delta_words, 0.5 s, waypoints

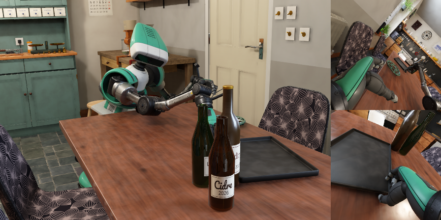R 186 471 1288, 22 97 -7, -10 -5 -99, 32, tips 15 16 125, 15 83 125, 6 43 75, -10 40 66, -22 39 59. L 204 384 1958, -38 13 -92, -92 3 39, 96, tips 15 12 123, 21 -106 124, 4 -106 125, -13 -107 122, -28 -104 102. Camera 1238, -1 25 97, 100 3 0

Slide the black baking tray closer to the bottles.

R left 8 down 2 near 16 tipaway 2 ccw 18 tipright 3 open 17t500489500i500508500m500500500r500500499l500500500 L right 0
